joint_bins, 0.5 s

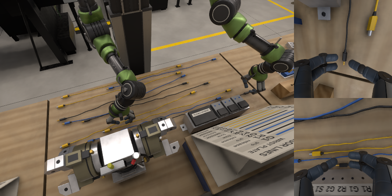R joints -11 -2 86 -43 -92 -75, 448 -232 43, 5 -6 -100, 2 100 -6, 23, tips 0 -21 129, 12 19 131, -12 19 131. L joints 33 28 47 -15 -98 -33, 508 511 37, 22 -1 -98, -98 2 -22, 22, tips 0 21 130, 12 -19 131, -12 -19 131. Torso joints 818. Base. Camera 757 -206 691, -52 18 -84, 35 94 -1

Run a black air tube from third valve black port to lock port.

128 128 128 128 128 128 46 128 128 128 128 128 128 128 128 128 128 128 127 128 128 128 46 128 128 128 128 128 128 128 128 128 128 128 128 128
